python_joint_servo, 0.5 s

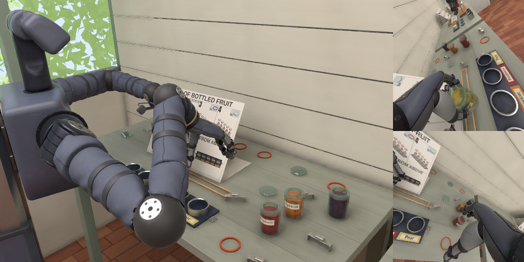R joints 52 74 -26 140 72 -95 55, 405 -284 242, 0 0 -100, 100 0 0, 96, tips 15 -12 123, 21 106 124, 4 106 125, -13 107 122, -28 104 102. L joints 85 36 -88 117 70 -58 28, 459 5 134, -1 1 -100, -54 84 1, 51, tips 15 -13 124, 24 -78 125, 6 -79 125, -10 -43 56, -22 -42 51. Torso joints 689. Base. Camera -20 -1044 700, 42 81 -40, 87 -48 -6
right.servo_j([0.902, 1.296, -0.446, 2.442, 1.263, -1.661, 0.953])
right.gripper.move(0.096)
right.move_thumb(0.015, -0.012, 0.123)
right.move_index(0.021, 0.106, 0.124)
right.move_middle(0.004, 0.106, 0.125)
right.move_ring(-0.013, 0.107, 0.122)
right.move_little(-0.028, 0.104, 0.102)
left.servo_j([1.482, 0.628, -1.532, 2.043, 1.220, -1.012, 0.488])
left.gripper.move(0.051)
left.move_thumb(0.015, -0.013, 0.124)
left.move_index(0.024, -0.078, 0.125)
left.move_middle(0.006, -0.079, 0.125)
left.move_ring(-0.010, -0.043, 0.056)
left.move_little(-0.022, -0.042, 0.051)
torso.move(0.689)
base.move(0.000, 0.000, 0.000)

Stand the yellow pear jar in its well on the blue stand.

right.servo_j([0.896, 1.301, -0.445, 2.445, 1.262, -1.655, 0.954])
left.servo_j([1.480, 0.267, -1.539, 1.855, 1.219, -1.013, 0.468])
left.gripper.move(0.036)
left.move_thumb(0.016, -0.036, 0.120)
left.move_index(0.023, -0.067, 0.123)
left.move_middle(0.006, -0.067, 0.122)
torso.move(0.690)
